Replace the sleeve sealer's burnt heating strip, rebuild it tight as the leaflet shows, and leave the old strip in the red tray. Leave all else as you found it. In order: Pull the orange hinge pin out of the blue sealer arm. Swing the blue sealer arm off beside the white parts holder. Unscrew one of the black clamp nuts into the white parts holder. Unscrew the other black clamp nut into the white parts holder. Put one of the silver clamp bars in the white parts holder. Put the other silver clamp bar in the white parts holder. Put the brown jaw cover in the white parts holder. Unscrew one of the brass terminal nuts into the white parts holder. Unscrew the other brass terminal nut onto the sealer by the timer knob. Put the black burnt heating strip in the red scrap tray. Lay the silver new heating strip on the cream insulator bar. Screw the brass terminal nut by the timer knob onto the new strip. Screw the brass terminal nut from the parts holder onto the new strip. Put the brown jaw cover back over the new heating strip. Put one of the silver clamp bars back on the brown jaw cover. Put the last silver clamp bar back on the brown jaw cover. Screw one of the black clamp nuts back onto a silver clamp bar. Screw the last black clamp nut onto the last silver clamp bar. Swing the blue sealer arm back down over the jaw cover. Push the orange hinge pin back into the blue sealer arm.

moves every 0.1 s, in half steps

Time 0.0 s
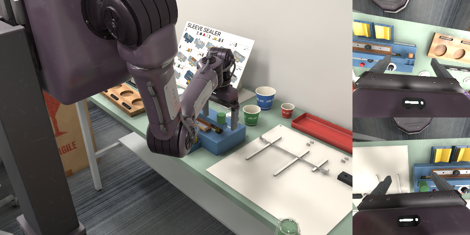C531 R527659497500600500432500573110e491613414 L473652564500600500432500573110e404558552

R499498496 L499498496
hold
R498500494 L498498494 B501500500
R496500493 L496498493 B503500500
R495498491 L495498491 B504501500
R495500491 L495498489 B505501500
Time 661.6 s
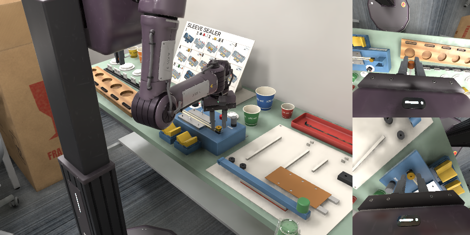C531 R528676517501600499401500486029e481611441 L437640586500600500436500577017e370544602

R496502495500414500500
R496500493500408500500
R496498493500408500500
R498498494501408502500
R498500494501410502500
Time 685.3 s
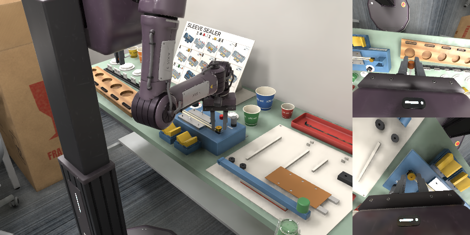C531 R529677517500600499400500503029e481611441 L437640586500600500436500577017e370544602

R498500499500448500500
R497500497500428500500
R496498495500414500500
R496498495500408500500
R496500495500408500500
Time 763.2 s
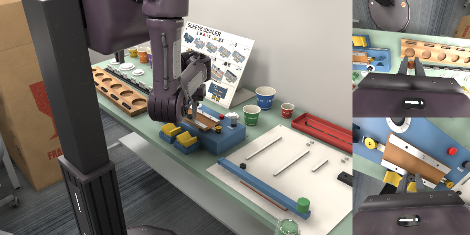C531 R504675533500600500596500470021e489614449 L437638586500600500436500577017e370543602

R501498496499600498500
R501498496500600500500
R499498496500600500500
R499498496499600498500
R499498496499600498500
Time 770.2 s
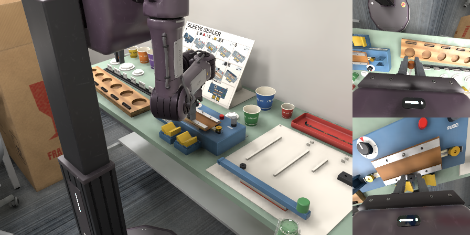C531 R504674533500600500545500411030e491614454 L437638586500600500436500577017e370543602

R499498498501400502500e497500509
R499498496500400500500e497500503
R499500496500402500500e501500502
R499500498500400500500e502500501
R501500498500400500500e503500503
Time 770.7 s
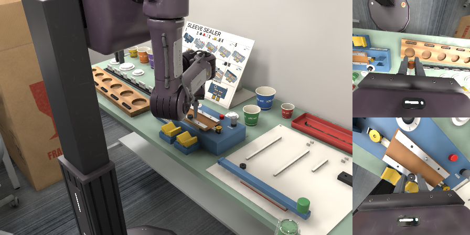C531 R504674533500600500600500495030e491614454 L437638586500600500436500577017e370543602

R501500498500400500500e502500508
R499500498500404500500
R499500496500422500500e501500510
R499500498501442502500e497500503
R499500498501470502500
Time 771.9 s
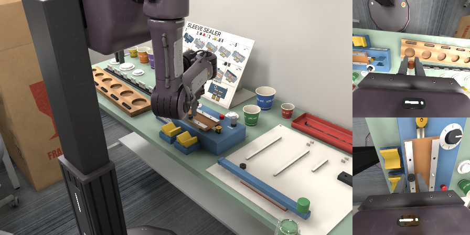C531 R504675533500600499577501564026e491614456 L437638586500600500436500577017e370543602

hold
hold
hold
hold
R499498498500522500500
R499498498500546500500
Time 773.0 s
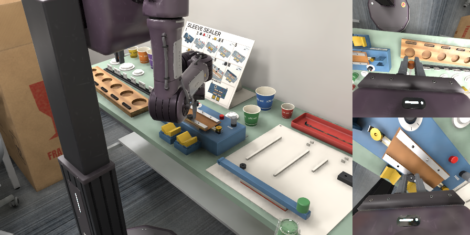C531 R504675533500600500598500480021e490614450 L437638586500600500436500577017e370543602

R499498498500600500500
R499498498500600500500
R499498498500600500500
R499498498501600498500
R499500498501600498500
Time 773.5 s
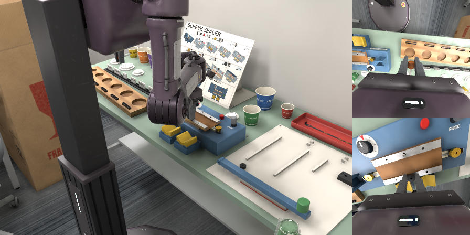C531 R504675533500600499548500412021e490613446 L437638586500600500436500577017e370543602

R499500498500600500500
R499498498500600500500
R499498498500600500500
R499498498500598500500
R499498498500598500500
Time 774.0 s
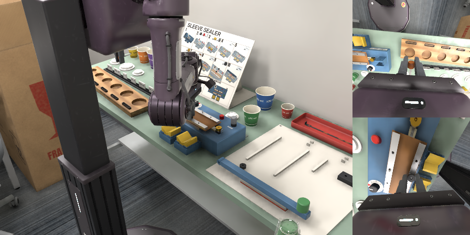C531 R504675533500600500447500415021e490613444 L437638586500600500436500577017e370543602

R499498498500600500500
R501498498499600498500
R501498498499600498500
R501498498502600499500
R502498499502600499500
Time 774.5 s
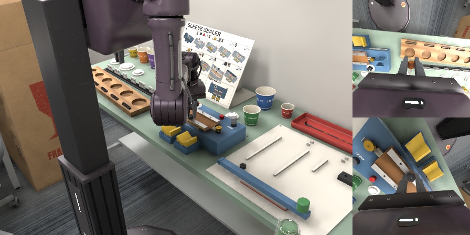C531 R504675533500600499400500495021e491613445 L437638586500600500436500577017e370543602

R502498499499600498500e509502522
R502498499499598498500
R502498499501598498500
R502498499501600498500
R502498499501600498500
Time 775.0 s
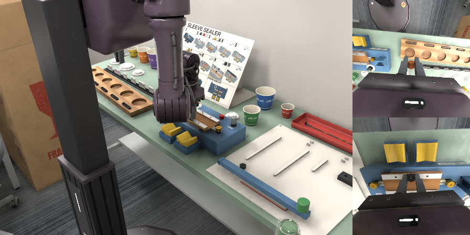C531 R504675533500600499439501579021e492614449 L437638586500600500436500577017e370543602

R502498499502600499500
R502498499500600500500
R501498498499600498500
R501498498501600498500e503500511
R501498498502598499500e502500499
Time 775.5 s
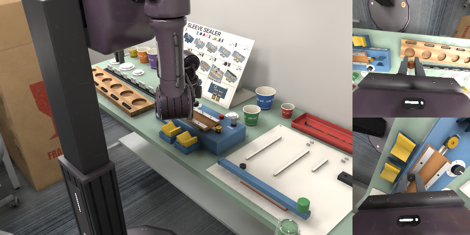C531 R504675533500600499530501595021e493614454 L437638586500600500436500577017e370543602

R501498498500598500500e502500499
R501498498500600500500e500498500
R501498498499602498500e501500502
R501498498499598498500e505500503
R501498498499580498500
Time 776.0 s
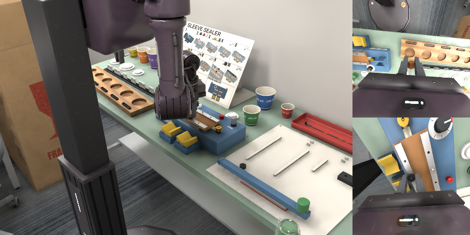C531 R504675533499600499592501540021e492614454 L437638586500600500436500577017e370543602

R501498498501556498500e503500503
R501498498502530499500
hold
hold
hold
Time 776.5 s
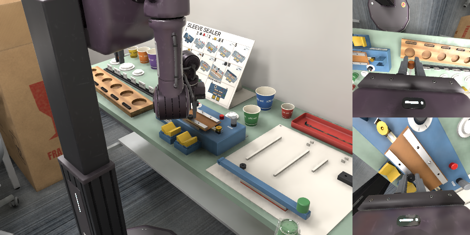C531 R504675533500600500600500505021e492614454 L437638586500600500436500577017e370543602

R499498496500500500514
R499498496500500500509
hold
hold
hold
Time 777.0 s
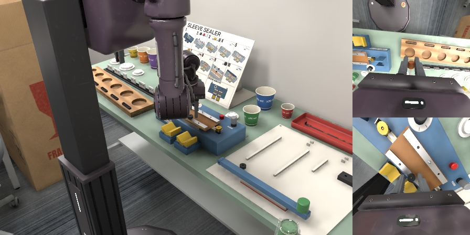C531 R504675533500600500600500505032e492614454 L437638586500600500436500577017e370543602

R501500498
hold
hold
hold
hold
R499498496500478500500
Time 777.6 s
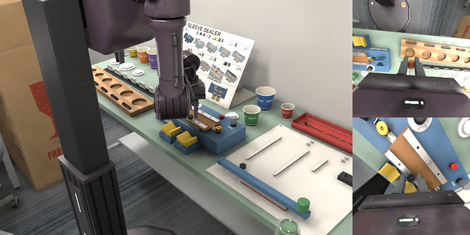C531 R504675533500600499600500505030e492614454 L437638586500600500436500577017e370543602

R499500496500454500500
R501500496500428500500
R501498498500410500500
R499498498500402500500
R499500496501400502500
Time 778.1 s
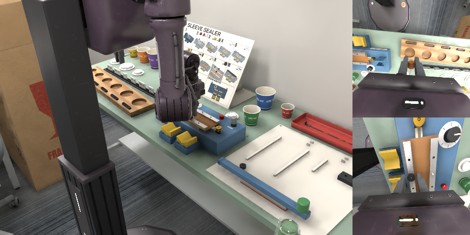C531 R504675533500600499573501569030e493614450 L437638586500600500436500577017e370543602

R499500498501400502500
R499498498501400502500
R501498498501400502500
R501498498500402500500
R499500498500402500500
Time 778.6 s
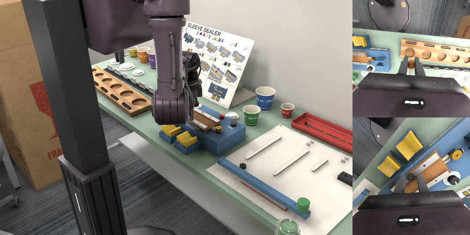C531 R504675533501600499485501599030e492613446 L437638586500600500436500577017e370543602

R499500498501400502500
R499500498501400502500
R499498498501400502500
R499498496501400502500
R499498496500402500500
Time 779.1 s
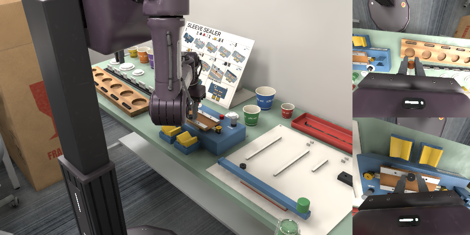C531 R504675533500600499410501544030e490613444 L437638586500600500436500577017e370543602

R499500498500402500500
R502498499501400502500
R499498498501400502500
R499500496500400500500
R501500498500400500500
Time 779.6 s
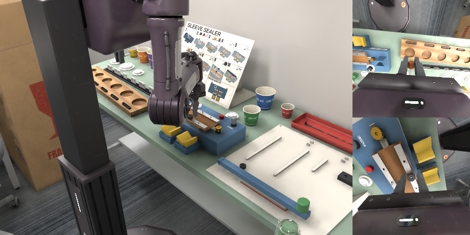C531 R504675533501600499408500461030e490613446 L437638586500600500436500577017e370543602

R501500498501402502500
R499500498501402502500
R499500498500400500500
R499498498500400500500
R501498496500402500500
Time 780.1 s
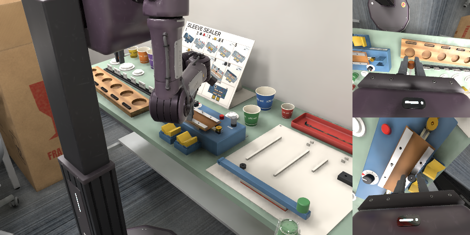C531 R504675534501600500480500402030e490614450 L437638586500600500436500577017e370543602

R501500496500400500500
R501500498498400501500
R499500498499400502500e498502521
R499498498501402502500e497500509
R499500496500400500500e499500504
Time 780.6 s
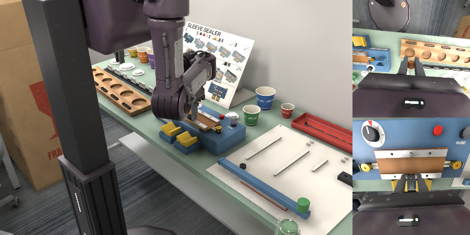C531 R504675533500600500575500434030e491614454 L437638586500600500436500577017e370543602

R499498496500400500500e499500502
R501500498500400500500e499500502
R499500498501400502500e501500504
R499500498500400500500e500500506
R499498498500404500500e502500512
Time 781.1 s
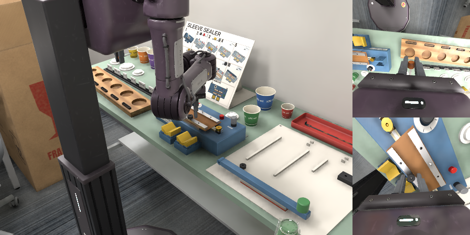C531 R504675533500600499597500524030e491614455 L437638586500600500436500577017e370543602

R501498496500422500500e501500510
R499498498501444502500
R499498498500470500500
R499498498500490500500
hold
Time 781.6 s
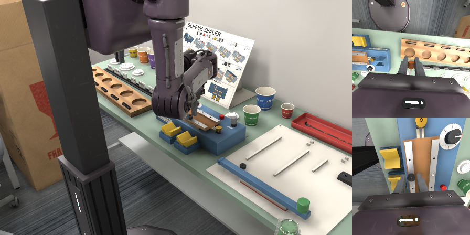C531 R504675533500600499577500564030e491614457 L437638586500600500436500577017e370543602

hold
R501500498500502500470
hold
hold
hold
hold
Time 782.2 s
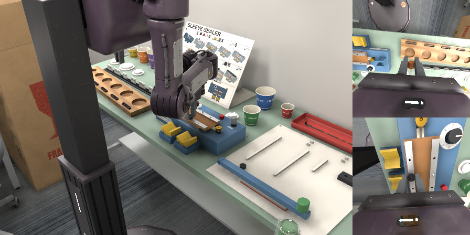C531 R504675533500600499577501563021e491614457 L437638586500600500436500577017e370543602

hold
hold
hold
R501498498502520499500
R501498498502544499500
R501498498499570498500
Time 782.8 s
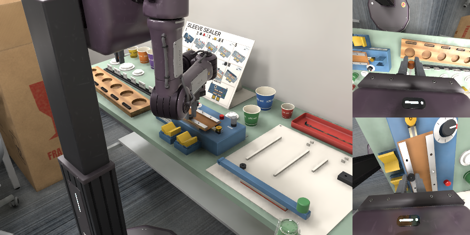C531 R504675533500600499590501544021e491614456 L437638586500600500436500577017e370543602

R499500498499588498500
R499500498502594499500
R499500498502596499500
R499500498499598498500
R499500498499598498500
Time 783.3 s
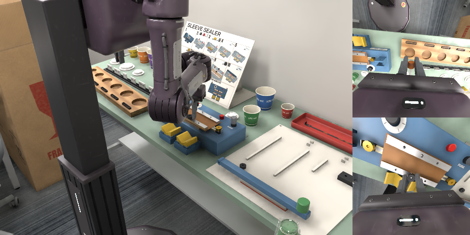C531 R504675533500600499593500464021e490614450 L437638586500600500436500577017e370543602

R501500498502596499500
R501498498502596499500
R501498498500596500500
R501498498500596500500
R499498498499596498500
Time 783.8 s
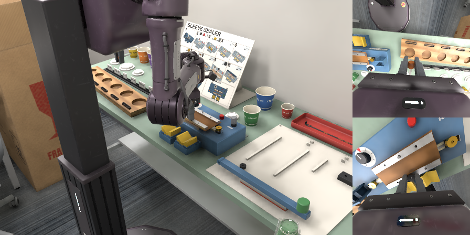C531 R504675533500600500518500402021e489613446 L437638586500600500436500577017e370543602

R499498498499598498500
R499498498500598500500
R499498498500596500500
R499500498499596498500
R499500498499596498500
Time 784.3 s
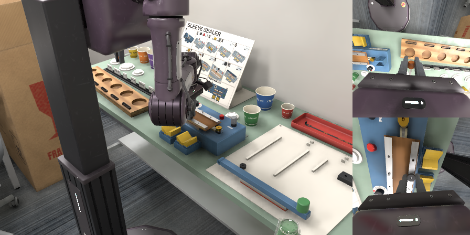C531 R504675533501600499432500427021e490613444 L437638586500600500436500577017e370543602

R501498498502596499500
R501498498502596499500
R499498498500598500500
R499500498500594500500
R499500498499576498500e508502514
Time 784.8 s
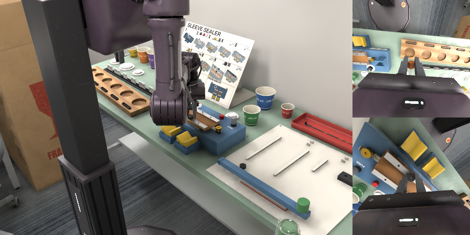C531 R504675533500600499400500509021e491613445 L437638586500600500436500577017e370543602

R499498498499554498500
R499498498502528499500
hold
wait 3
R499498498500500500500
hold
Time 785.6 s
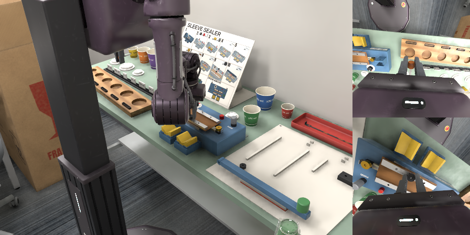C531 R504675533500600499404501527021e491613446 L437638586500600500436500577017e370543602

hold
R499498498500504500500
R498498499500512500500
R498498499500518500500
R499498498500522500500
R499498498500526500500
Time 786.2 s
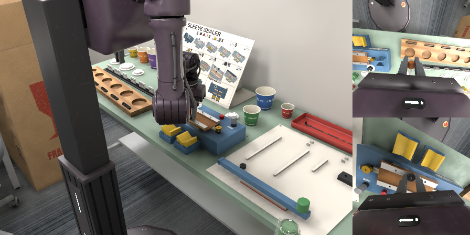C531 R504675533500600499408501539021e492613447 L437638586500600500436500577017e370543602

R499498498500526500500
R499498498500526500500
R499498498500526500500
R499498498500526500500
R499498498502526499500
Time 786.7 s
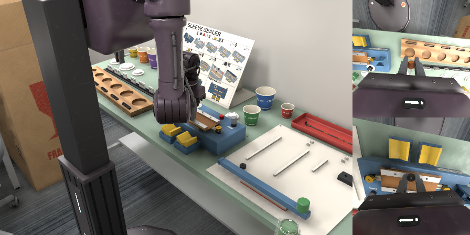C531 R504675533500600499420501560021e492613448 L437638586500600500436500577017e370543602

R499498498502526499500
R499498498500524500500
R499498498500524500500
R498498499500526500500
R498498499500526500500
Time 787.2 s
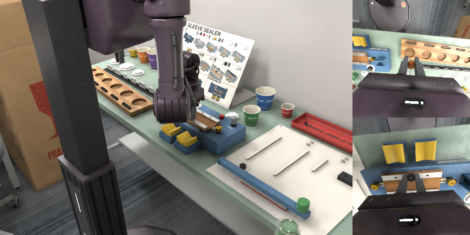C531 R504675533500600499437501578021e492614449 L437638586500600500436500577017e370543602

R499498498500526500500
R499498498500526500500
R499498498500526500500e503502516
R499498498500526500500
R499498498500524500500
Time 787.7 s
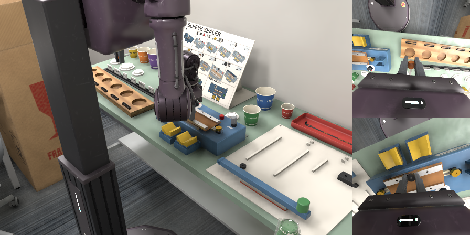C531 R504675533500600499459501591021e492614451 L437638586500600500436500577017e370543602

R499498498500524500500
R500498500500526500500
R499498498500526500500
R499498498501526498500
R499498498501526498500
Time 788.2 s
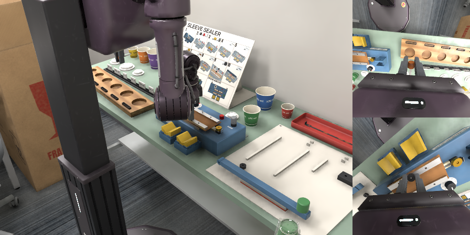C531 R504675533500600499482501598021e492614453 L437638586500600500436500577017e370543602

R500498500500524500500
R500498500500524500500
R500498500500526500500
R500498500500526500500
R500498500500526500500e498500501
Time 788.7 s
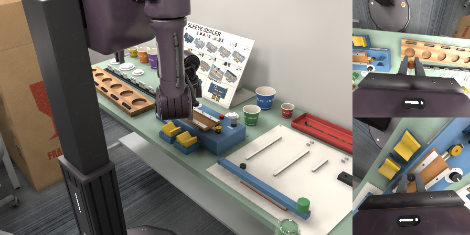C531 R504675533500600499504501600021e493614455 L437638586500600500436500577017e370543602

R500498500500526500500
R500498500502524499500
R500498500502524499500e498500499
R500498500502526499500
R500498500500526500500
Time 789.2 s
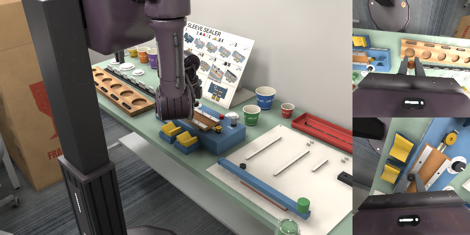C531 R504675533500600499531501595021e493614454 L437638586500600500436500577017e370543602

R500498500500526500500e498500499
R500498500502526499500
R500498500502524499500
R500498500502524499500
R500500500502526499500
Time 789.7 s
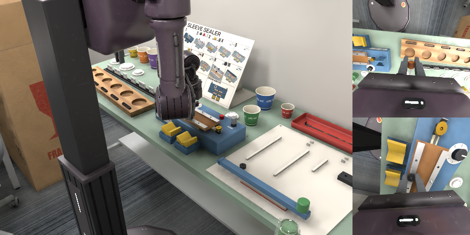C531 R504675533500600499552501585021e493614455 L437638586500600500436500577017e370543602

R500500500502526499500e498500499
R500500500502526499500
R500498500502526499500
R500498500500526500500e497498497
R499498498500526500500
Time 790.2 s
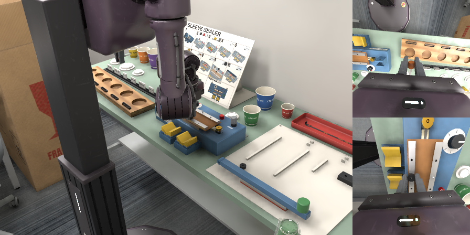C531 R504675533500600499572501569021e493614454 L437638586500600500436500577017e370543602

R499498498502524499500
R499498498502524499500
R499498498502526499500e499500498
R499498498500526500500
R499498498500526500500e499500498
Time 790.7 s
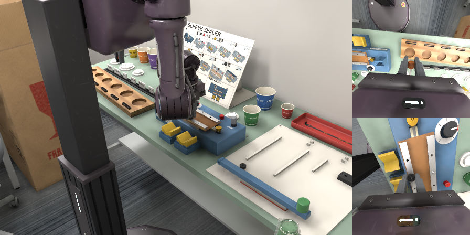C531 R504675533500600499586501550021e493614454 L437638586500600500436500577017e370543602

R499498498500526500500
R499498498502524499500
R499498498502520499500
R499498498500512500500
R499498498500510500500e506500498
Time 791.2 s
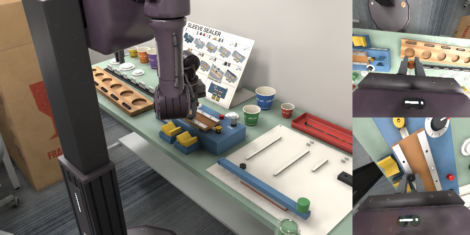C531 R504675533500600499594500533021e492614455 L437638586500600500436500577017e370543602

R499498498500510500500
R499498498500508500500
R499500498500508500500
R499498498500510500500
R501498496500510500500
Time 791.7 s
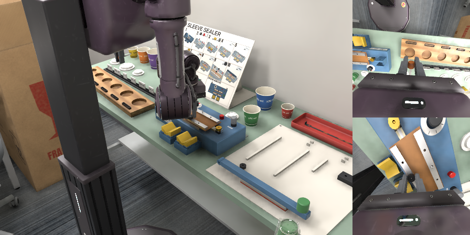C531 R504675533500600499597500526021e493614455 L437638586500600500436500577017e370543602

R501498496502510499500
R501498496502510499500
R499498496500508500500e501500498
R499498496500508500500
R499498496500510500500
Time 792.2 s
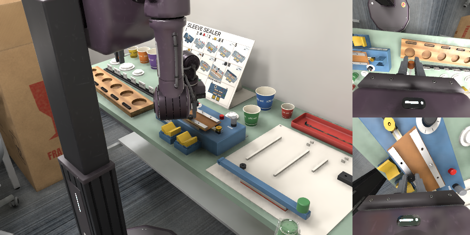C531 R504675533500600500598500518021e492614454 L437638586500600500436500577017e370543602

R499498496500510500500
R499500496500510500500
R499500496500510500500
R499498496500496500500
hold
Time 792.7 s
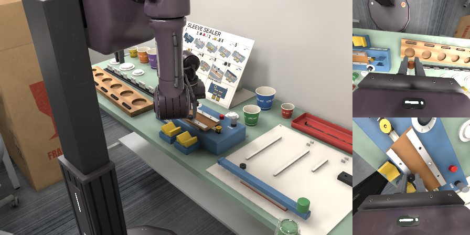C531 R504675533500600500599500512021e492614454 L437638586500600500436500577017e370543602

hold
hold
hold
R499496496500502500500
R499494496500504500500
hold
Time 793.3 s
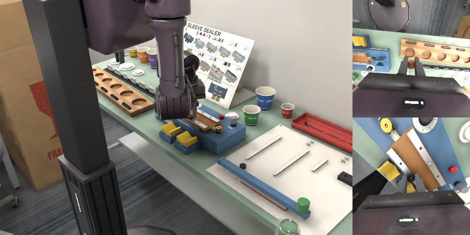C531 R504675533500600500599500513021e492614454 L437639586500600500436500577017e370543602

hold
R499494496500504500500
R499494496500506500500
hold
hold
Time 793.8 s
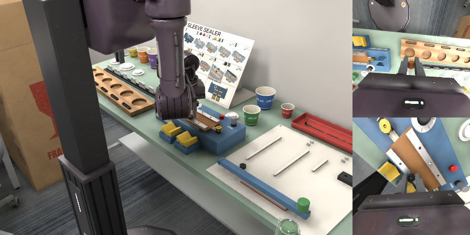C531 R504675533500600500599500510021e492614454 L437638586500600500436500577017e370543602

R499494496501504502500
hold
R499494496500504500500
hold
hold
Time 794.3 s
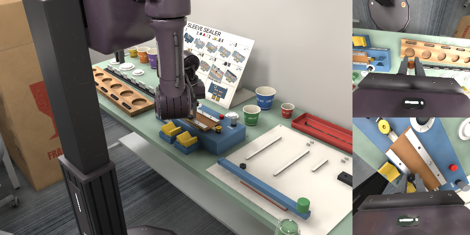C531 R504675533500600500600500509021e492614454 L437638586500600500436500577017e370543602

R499494496500504500500
R499494498500506500500e505500496
hold
hold
hold
R499498498500500500500 L499494498
